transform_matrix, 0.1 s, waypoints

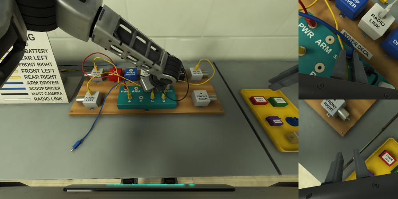R 362 -395 202, 17 26 -95, 84 -54 0, 21. L 466 7 83, 50 30 -81, 51 -86 0, 11. Base. Head 0 53. Camera 112 0 451, 60 0 -80, 0 -100 0
right matrix: 0.519 0.838 0.167 0.362 0.799 -0.545 0.255 -0.395 0.305 0.001 -0.952 0.202; gripper: 0.021
left matrix: 0.697 0.515 0.499 0.466 0.420 -0.857 0.299 0.007 0.582 0.002 -0.813 0.083; gripper: 0.011
base: 0.000 0.000 0.000
head: 0.000 0.929

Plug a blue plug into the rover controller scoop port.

right matrix: 0.518 0.840 0.165 0.363 0.798 -0.543 0.262 -0.395 0.309 -0.004 -0.951 0.201
left matrix: 0.708 0.512 0.487 0.467 0.422 -0.859 0.289 0.007 0.567 0.001 -0.824 0.067; gripper: 0.000
head: 0.000 0.914
